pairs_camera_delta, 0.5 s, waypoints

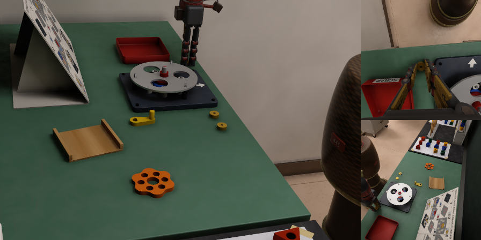R 19 -193 1622, -8 86 51, 25 51 -82, 23. Camera 693, 9 -86 -51

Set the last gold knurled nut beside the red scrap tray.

position x=+0 y=+10 z=+5 rotation rx=-0.1 ry=-0.2 rz=+0.4 grip=+17
